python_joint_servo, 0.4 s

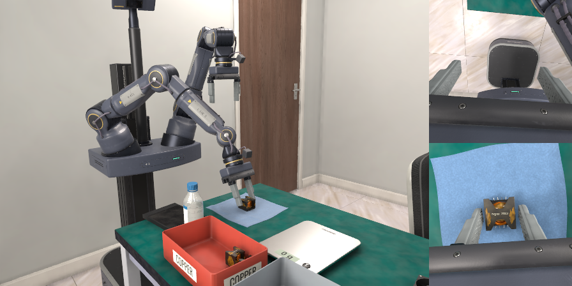R joints -32 75 -14 67 -34 29 54, 628 58 29, 42 0 -91, 1 -100 0, 50. L joints -19 15 4 90 -19 84 27, 421 148 355, 0 0 -100, 0 -100 0, 110. Torso joints 461. Camera 1345 -614 431, -78 59 -20, 61 79 -3
right.servo_j([-0.566, 1.304, -0.236, 1.172, -0.586, 0.512, 0.936])
right.gripper.move(0.050)
left.servo_j([-0.340, 0.259, 0.065, 1.573, -0.340, 1.460, 0.467])
left.gripper.move(0.110)
torso.move(0.461)

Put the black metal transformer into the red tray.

right.servo_j([-0.566, 1.305, -0.234, 1.170, -0.585, 0.517, 0.934])
right.gripper.move(0.030)
